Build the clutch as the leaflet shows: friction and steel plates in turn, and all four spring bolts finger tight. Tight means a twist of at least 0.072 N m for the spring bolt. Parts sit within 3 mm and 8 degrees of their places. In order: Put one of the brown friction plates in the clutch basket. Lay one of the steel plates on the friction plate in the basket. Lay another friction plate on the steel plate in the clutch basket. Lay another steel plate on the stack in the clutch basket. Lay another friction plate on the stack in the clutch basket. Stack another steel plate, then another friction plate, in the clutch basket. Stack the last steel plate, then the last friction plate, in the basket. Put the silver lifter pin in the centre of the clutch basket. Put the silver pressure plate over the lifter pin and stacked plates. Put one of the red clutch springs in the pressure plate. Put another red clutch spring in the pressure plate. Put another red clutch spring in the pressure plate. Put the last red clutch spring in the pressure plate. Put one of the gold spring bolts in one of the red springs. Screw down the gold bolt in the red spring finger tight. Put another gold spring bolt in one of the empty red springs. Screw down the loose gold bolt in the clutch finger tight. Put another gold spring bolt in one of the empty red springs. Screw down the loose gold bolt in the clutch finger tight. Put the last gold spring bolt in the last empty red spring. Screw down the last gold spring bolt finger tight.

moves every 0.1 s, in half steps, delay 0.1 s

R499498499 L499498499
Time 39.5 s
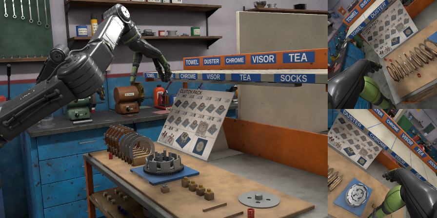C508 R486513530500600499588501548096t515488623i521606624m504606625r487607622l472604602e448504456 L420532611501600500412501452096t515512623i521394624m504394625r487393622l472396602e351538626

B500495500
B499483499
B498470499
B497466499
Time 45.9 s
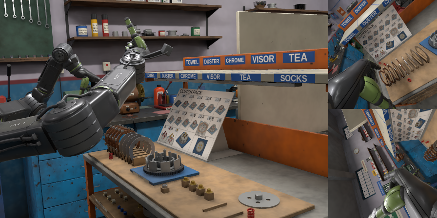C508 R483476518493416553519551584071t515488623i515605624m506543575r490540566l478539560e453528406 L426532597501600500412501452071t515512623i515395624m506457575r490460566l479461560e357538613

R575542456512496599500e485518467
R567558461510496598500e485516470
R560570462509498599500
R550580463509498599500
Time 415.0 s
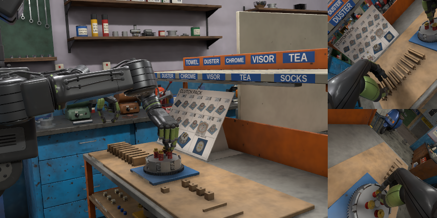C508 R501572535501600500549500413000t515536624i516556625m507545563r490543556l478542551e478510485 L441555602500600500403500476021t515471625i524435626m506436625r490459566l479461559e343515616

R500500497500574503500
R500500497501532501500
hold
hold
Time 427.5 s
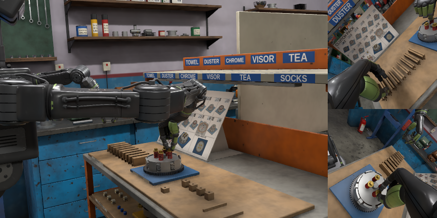C508 R501572536500600499435501576000t514536624i516555625m506544570r490541562l479539556e490523452 L441555602500600500403500476021t515471625i524435626m506436625r490459566l479461559e343515616

R500500497501586499500
R500500497503580500500m500500497r500501497l500501498e500458459 Le500498500
R500500497503572500500
R500500497500568500500t503516494m500500497r500501498l500501498e497456491
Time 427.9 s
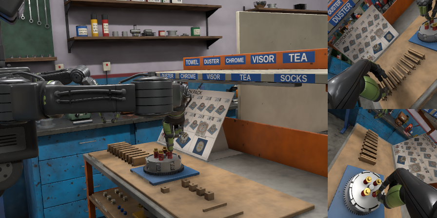C508 R501572536500600500495500600000t514536624i516555625m506544567r490541559l479540553e491516438 L441555602500600500403500476021t515471625i524435626m506436625r490459566l479461559e343514616

R500500497499568501500
R499500496500570500500m500501498r500501498l500501499
R499500496500572500500e499484525
R499500496500580500500
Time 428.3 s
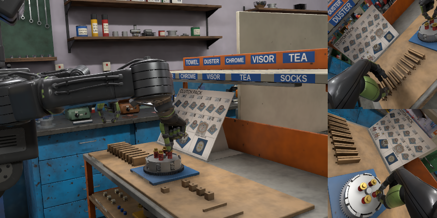C508 R501572536500600500545500589000t514536624i516555625m507544564r490542557l478541551e490508438 L441555602500600500403500476021t515471625i524435626m506436625r490459566l479461559e343515616

R499500496500592500500e499492557
R499500496500600500500
R500500497500606500500e489498590
R500500497500606500500
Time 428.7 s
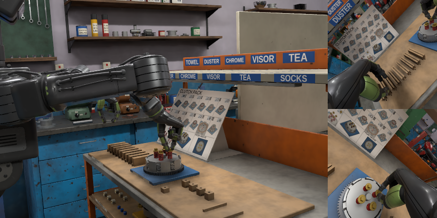C508 R501572535500600500591500542000t514536624i516555625m507545563r490542556l478541551e490507450 L441555602500600500403500476021t515471625i524435626m506436625r490459566l479461559e343514616

R497500497499606501500
R497500497499606501500t504517494r499501500e474518594
R497500497499606501500
R496502496499606501500e463504585
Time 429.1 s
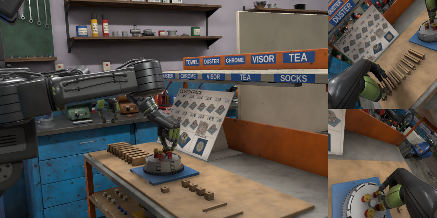C508 R501572535500600501593500464000t513535624i517554625m507545563r490542556l478541551e486509469 L441555602500600500403500476021t515471625i524435626m506436625r490459566l479461559e343514616

R496502496499604501500t506517494e457490582
R496500498500606503500
R497500497500604503500e457524565
R497500497501574501500
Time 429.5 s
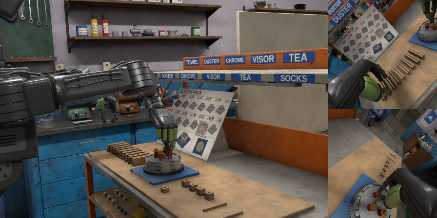C508 R501572535500600500529500404000t514536624i517555625m507545563r489543556l478542551e475511489 L441555602500600500403500476021t515471625i524435626m506436625r490459566l479461559e343514616

R499500499501530501500
hold
hold
R499498499501496501500t506515495i502487495
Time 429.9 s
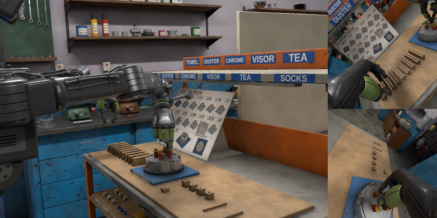C508 R501572535501600500507500400000t514536624i517555625m507545563r489543556l478542551e474512491 L441555602500600500403500476021t515471625i524435626m506436625r490459566l479461559e343515616

R497498497501484501500t503507498i501494498
R500498497501450501500t500499500i500501500
R501496499501416501500t499497500i500502500
R500498497501402501500t500496500i500504500e528460448
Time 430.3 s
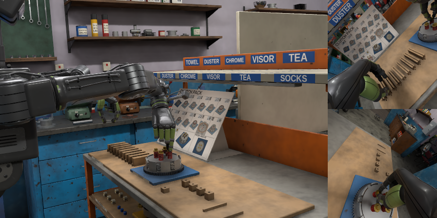C508 R501572535501600500525500403001t514535624i516556625m507545563r489543556l478542551e476510488 L441555602500600500403500476021t515471625i524435626m506436625r490459566l479461559e343515616

R499498496500400500500t500497500
R497498497500400500500
R499498499500400500500
R499496499500402500500i499502500m500498503r500499502l500499501
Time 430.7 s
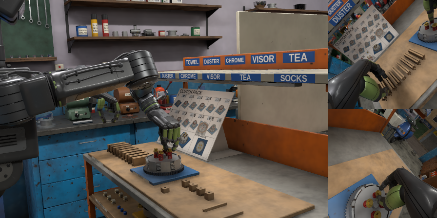C508 R501572535500600500585500448007t514531624i516560625m507545563r489543556l478542551e482502475 L441555602500600500403500476021t515471625i524435626m506436625r490459566l479461559e343514616

R499496499500402500500t501500500i499503500m500499504r500498506l501498505
R499498499500402500500m500499508r500499504l500499504e519492418
R500498497500400500500l500499502
R499498499501400501500m500500503r500500502l500500502e510500421
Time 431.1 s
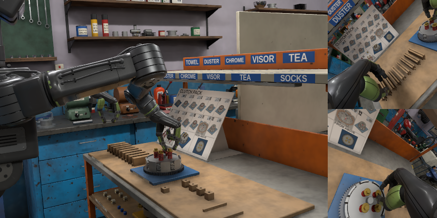C508 R501572535500600500598500521007t515531624i515563625m507544568r490541561l478540555e487499457 L441555602500600500403500476021t515471625i524435626m506436625r490459566l479461559e343514616

R499498499501404501500m500500502
R501498499501416501500m500500502
R501498499501428501500r500500502l501500502
R501498499501434501500m499500502
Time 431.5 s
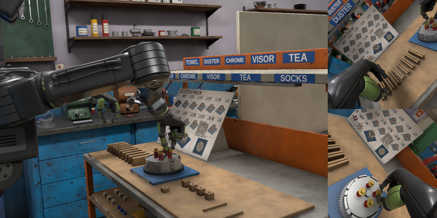C508 R501572536500600499554500584007t515531624i515563625m507543572r490541563l478540557e489501440 L441555602500600500403500476021t515471625i524435626m506436625r490459566l479461559e343514616

R500498500501436501500r500500502
R501498499500436500500l500500501
R499498499500436500500e507566496
R497498497500428500500r500499501e508594509
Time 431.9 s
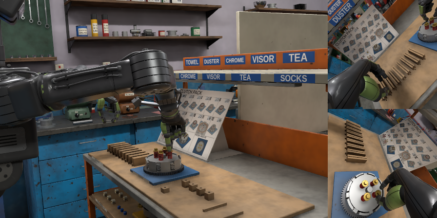C508 R501572536500600500514500599007t515531624i515563625m506543574r490541565l478540559e490505439 L441555602500600500403500476021t515471625i524435626m506436625r490459566l479461559e343514616

R500500494500420500500e501596527
R499500496500414500500
R499498499500406500500
R497500500500400500500
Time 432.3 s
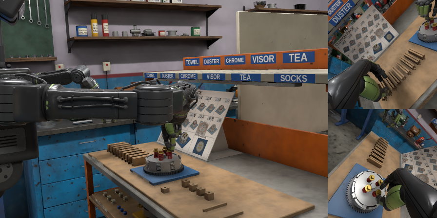C508 R501572536500600500449500586007t515531624i515563625m506543574r490540566l478539559e490524449 L441554602500600500403500476021t515471625i524435626m506436625r490459566l479461559e343515616

R496500498501398499500
R496498498501418499500e476486600
R497498497499460499500
R500496494499488499500
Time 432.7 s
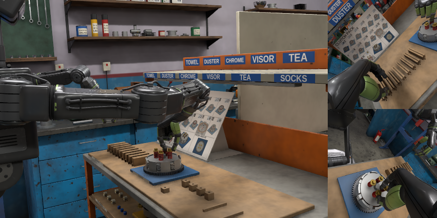C508 R501572536499600501409499541007t515531624i515563625m506543574r490540566l478539559e487524465 L441555602500600500403500476021t515471625i524435626m506436625r490459566l479461559e343514616

hold
R500498497
hold
Rt500504500i500495500
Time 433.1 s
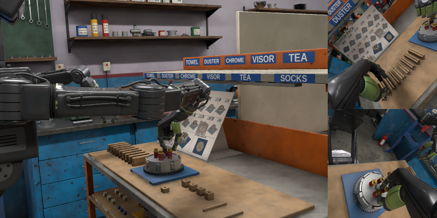C508 R501572536499600500407499536007t515531624i515563625m506543574r490540566l478539559e486523468 L441555602500600500403500476021t515471625i524435626m506436625r490459566l479461559e343514616

hold
Ri500495500
Rt500503500i501495500
Rt500498500i500495500
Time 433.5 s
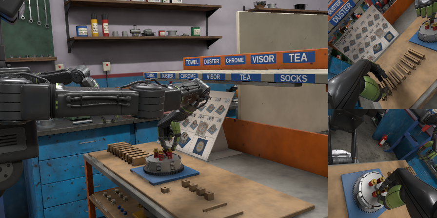C508 R501572536500600500407500536002t515534624i516558626m506543574r490540566l478539559e486523468 L441555602500600500403500476021t515471625i524435626m506436625r490459566l479461559e343514616

Ri501494500
Rt501505499i501494498
Rt501513497i502488495m501500497r500500497l501500498
R502500496500514500500t502518494i503483492
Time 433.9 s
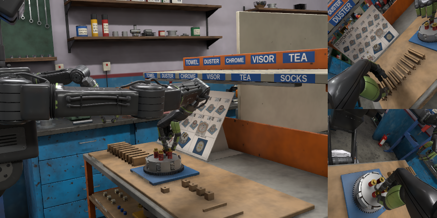C508 R501572536500600500407500536001t515533624i516555626m506543574r490540566l478539559e486523468 L441555602500600500403500476021t515471625i524435626m506436625r490459566l479461559e343514616

R502500496500544500500m500500497r500500497l501501497
R502500496500570500500t502517495i503483493m500500497r500500497e519506416
R502500496500590500500t502516495m500500497l501500498
R502500496500596500500m500500497r500500497l500500498e512490406
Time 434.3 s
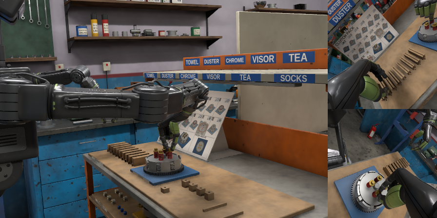C508 R501572536500600500427500569000t514536624i516555626m506543570r490540562l479540556e490524452 L441555602500600500403500476021t515471625i524435626m506436625r490459566l479461559e343514616

R502500496501592499500
R502502496501586499500m500500497r500501497l500500498e503462439
R502500496500580500500
R502500496500574500500m500500497r500501498l500501498
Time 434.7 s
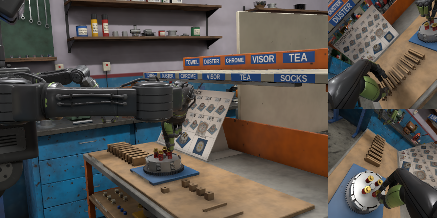C508 R501572536500600500479500598000t514536624i516555626m506543567r490540559l478540554e491519440 L441555602500600500403500476021t515471625i524435626m506436625r490459566l479461559e343514616

R500500497501570499500e497456489
R499502496501568499500
R499502496500568500500m500501498r500501499l500501499e498472513
R499500496500572500500
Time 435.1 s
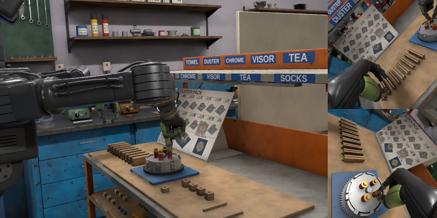C508 R501572536500600500532500595000t514536624i516555626m506544564r490541557l478541552e490510437 L441555602500600500403500476021t515471625i524435626m506436625r490459566l479461559e343515616

R499500496500582500500
R499500496500592500500r500501499e499494557
R499500496500598500500
R499502496500602500500e491500586
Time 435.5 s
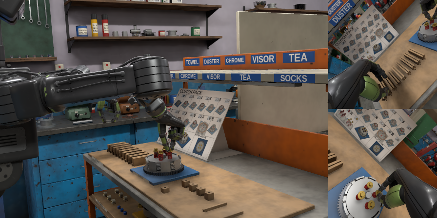C508 R501572535500600500581500559000t514536624i516555626m506545563r490542556l478542551e490507445 L441555602500600500403500476021t515471625i524435626m506436625r490459566l479461559e343514616

R499502496499602501500
R499502496499602501500e479508594
R497502497499602501500t504517494i503484493
R497502497497602500500
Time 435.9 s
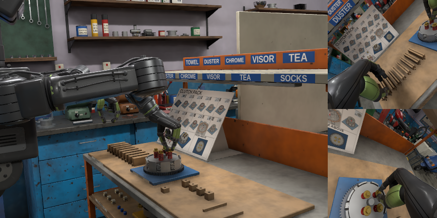C508 R501572535500600501599500486000t514535624i516554625m506545563r490543556l478542551e487507463 L441555602500600500403500476021t515471625i524435626m506436625r490459566l479461559e343514616

R496502496499602501500e466508583
R496502496499602501500e460494580
R496500498499602501500e457504577
R497500500501594501500
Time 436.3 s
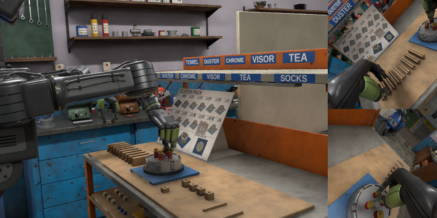C508 R501572535501600500553500415000t513535624i517554625m506545563r490543556l478542551e478510484 L441554602500600500403500476021t515471625i524435626m506436625r490459566l479461559e343514616

R497500497501558501500
R497500497
hold
hold
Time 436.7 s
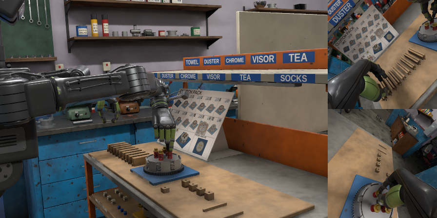C508 R501572535500600500520500402000t513535624i516555625m506545563r490543556l478542551e476512488 L441555602500600500403500476021t515471625i524435626m506436625r490459566l479461559e343515616

hold
hold
Rt506517494i503485494
hold
R499500499500498500500t503511497i501491497
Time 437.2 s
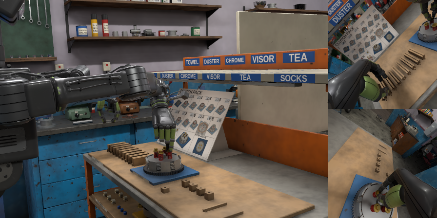C508 R501572535500600500520500402000t514536624i518555625m506545563r490543556l478542551e476512488 L441555602500600500403500476021t515471625i524435626m506436625r490459566l479461559e343515616

R500498497500494500500t500502499i499498499
R500498497500474500500t499498500i499501500
R501498499500438500500t499496500i499503500e513462473
R500498497500410500500t500494500i499506499m500500502r500499501l500499501
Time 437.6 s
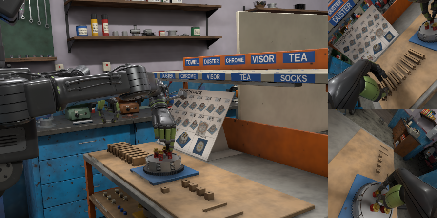C508 R501572535500600500529500404001t514535624i517556626m506545563r490543556l478542551e476511487 L441555602500600500403500476021t515471625i524435626m506436625r490459566l479461559e343515616

R499498496500400500500t500496500i498506499r500497503l500500503e525454443
R502498496501398501500t501499500m500500505r500498506l500499504
R500496497500400500500m500499504l501498506
R500496497500400500500m500499507r500500503
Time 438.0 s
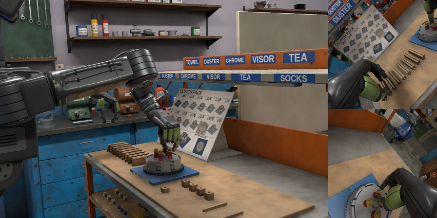C508 R501572535500600500586500449009t514530624i515563625m507544565r490540559l478541554e482501475 L441555602500600500403500476021t515471625i524435626m506436625r490459566l479461559e343514616

R499498499500400500500i500499500r500500502l500500502
R500498500501398501500m500500505r500500502l500500502
R500496500501400501500r500500502e516502413
R499496499503402500500r500500502
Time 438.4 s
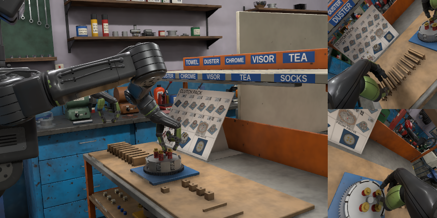C508 R501572535499600499595501533008t515530624i515563625m507543573r490540564l478540559e488499452 L441555602500600500403500476021t515471625i524435626m506436625r490459566l479461559e343514616

R499498499500408500500r500500502l501499501e507508432
R500498497500414500500
R501498499501426501500e501504466
R503500500501434501500
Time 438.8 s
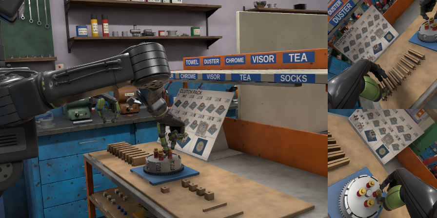C508 R501572535501600499558501581008t515530624i515563625m507543574r490540566l479539560e489500442 L441554602500600500403500476021t515471625i524435626m506436625r490459566l479461559e343514616

R503498500501438501500
R501498499501438501500e507550487
R500498497501436501500e509576495
R499500496500434500500e507584507
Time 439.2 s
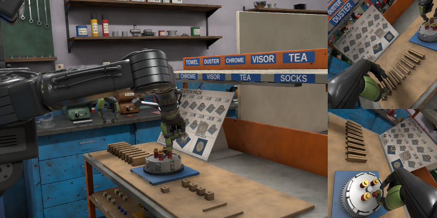C508 R501572536500600500507500600008t515530624i515563625m507543574r490540566l479539560e490511438 L441555602500600500403500476021t515471625i524435626m506436625r490459566l479461559e343514616

R500500497500426500500e501590530
R499500499500414500500e496578556
R497502497500424500500
R496498498501458499500
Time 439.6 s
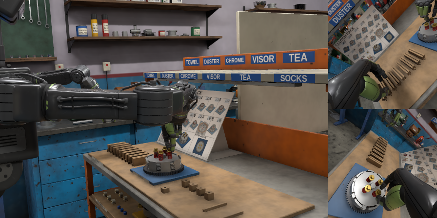C508 R501572536500600500458500591008t515530624i515563625m507543574r490540566l479539560e490524445 L441554602500600500403500476021t515471625i524435626m506436625r490459566l479461559e343514616

hold
hold
hold
hold
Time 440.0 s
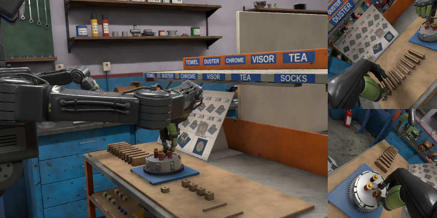C508 R501572536500600500442500581008t515530624i515563625m507543574r490540566l479539560e490526449 L441555602500600500403500476021t515471625i524435626m506436625r490459566l479461559e343514616

Rt500504500i500497500
R501500499i500496500
Rt500504500
Rt500501500i500496500
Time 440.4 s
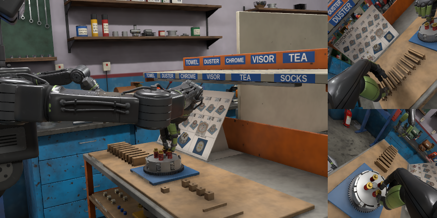C508 R501572536500600500442500581004t515533624i515561625m507543574r490540566l479539560e490526449 L441555602500600500403500476021t515471625i524435626m506436625r490459566l479461559e343514616

Rt500498500i500496500
Rt500502499i500498499
R500498497500502500500t501507498i501494497m500500499r500500499l500501498
R500500497500522500500t501510498i501493497m500500497r500500497l500500497
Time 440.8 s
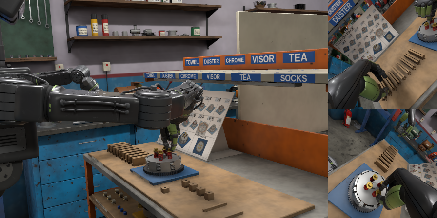C508 R501572536500600500442500582002t515533624i516558625m507543574r490540566l479539560e490526449 L441555602500600500403500476021t515471625i524435626m506436625r490459566l479461559e343514616

R500500497500544500500t501510498i501493498
R499498496500552500500t501510497i501493498m500500497r500500497l500500497
R499500496500554500500t502511497i502491498m500500497r500501497e502482465
R500500497501554501500t503512496i502490496m500500497l501501498
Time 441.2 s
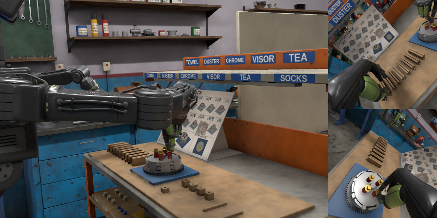C508 R501572536500600500471500596000t514536624i516556624m507544570r490540562l478539556e490525443 L441555602500600500403500476021t515471625i524435626m506436625r490459566l479461559e343514616

R500500497500554500500t503513496i502489496m500500497r500501498l501501498
R500500497500556500500t503515495i501488495m500500497r500501498
R499500496501556499500t503516494i501487495l500501498
R499500496500556500500t504517494i502486495m500501498r499501498
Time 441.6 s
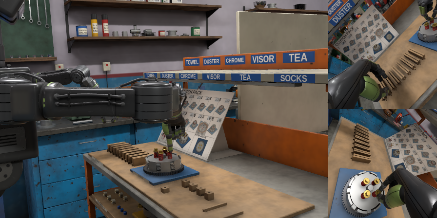C508 R501572536500600500512500599000t514536624i516555624m507544566r490541559l479540554e490520437 L441555602500600500403500476021t515471625i524435626m506436625r490459566l479461559e343514616

R500500497500552500500t505518493i503485494m500501498l500501498e501480507
R500500497500534500500
Rt505520493i503484493m500500498r500501498
R499500499
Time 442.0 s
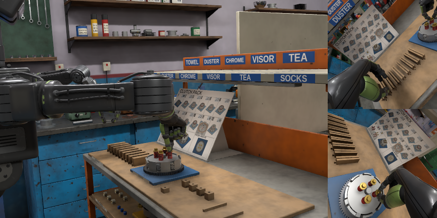C508 R501572536500600500541500591000t514536624i518555625m507545564r490542558l479541552e490516437 L441555602500600500403500476021t515471625i524435626m506436625r490459566l479461559e343514616

hold
R496500498500502500500
R496500498500516500500
R496500498499530501500
